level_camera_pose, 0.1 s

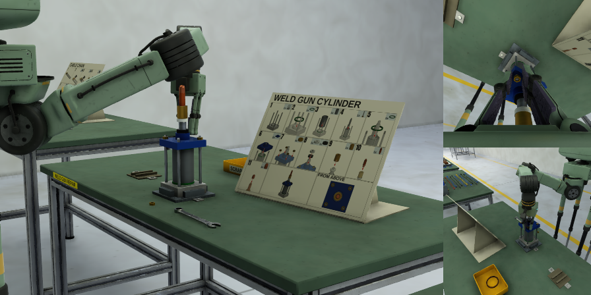R -94 234 1711, -2 99 -14, 94 -3 -35, 19. Base. Camera 408, 0 17 99, 100 0 0
R476559678498599486594497465019 B500500500

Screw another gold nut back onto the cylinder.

R476559678498599485598505517019
